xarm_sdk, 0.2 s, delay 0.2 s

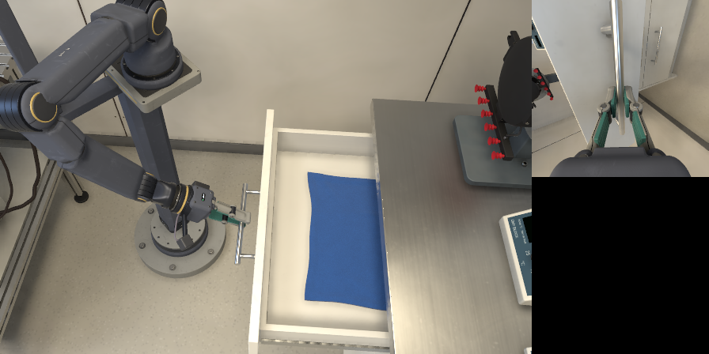R 445 -32 805, 61 62 -49, -35 -35 -87, 11. Camera 843 -337 1725, -40 38 -83, 66 75 2
arm.set_servo_cartesian([445.4, -32.1, 805.0, -119.5, 0.2, -44.6])
arm.set_gripper_position(98)

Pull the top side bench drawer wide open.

arm.set_servo_cartesian([375.7, -102.9, 804.1, -120.1, -0.2, -44.8])
arm.set_gripper_position(0)
